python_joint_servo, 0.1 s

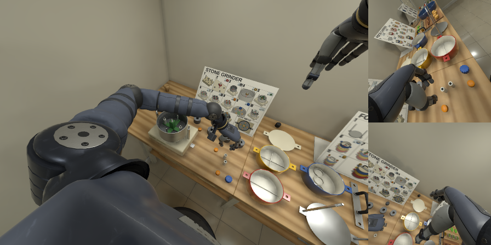R joints 105 15 -72 91 -111 102 -110, 550 2 517, 0 0 -100, 100 0 0, 96, tips 15 -12 123, 21 106 124, 4 106 125, -13 107 122, -28 104 102. L joints 56 45 -80 102 72 -45 -13, 487 100 120, -1 0 -100, -40 91 1, 29, tips 15 -25 125, 23 -69 126, 6 -69 126, -10 -41 66, -21 -39 59. Torso joints 804. Base. Head 40 52. Camera 108 49 709, 48 40 -78, 64 -77 0
right.servo_j([1.838, 0.265, -1.257, 1.582, -1.941, 1.772, -1.921])
right.gripper.move(0.096)
right.move_thumb(0.015, -0.012, 0.123)
right.move_index(0.021, 0.106, 0.124)
right.move_middle(0.004, 0.106, 0.125)
right.move_ring(-0.013, 0.107, 0.122)
right.move_little(-0.028, 0.104, 0.102)
left.servo_j([0.983, 0.791, -1.388, 1.783, 1.263, -0.793, -0.233])
left.gripper.move(0.029)
left.move_thumb(0.015, -0.025, 0.125)
left.move_index(0.023, -0.069, 0.126)
left.move_middle(0.006, -0.069, 0.126)
left.move_ring(-0.010, -0.041, 0.066)
left.move_little(-0.021, -0.039, 0.059)
torso.move(0.804)
base.move(0.000, 0.000, 0.000)
head.move(0.698, 0.900)

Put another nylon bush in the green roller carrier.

right.servo_j([1.838, 0.264, -1.257, 1.582, -1.941, 1.772, -1.920])
left.servo_j([0.955, 0.721, -1.407, 1.694, 1.293, -0.762, -0.343])
left.move_index(0.023, -0.069, 0.125)
left.move_ring(-0.010, -0.040, 0.065)
left.move_little(-0.021, -0.040, 0.059)
head.move(0.697, 0.900)
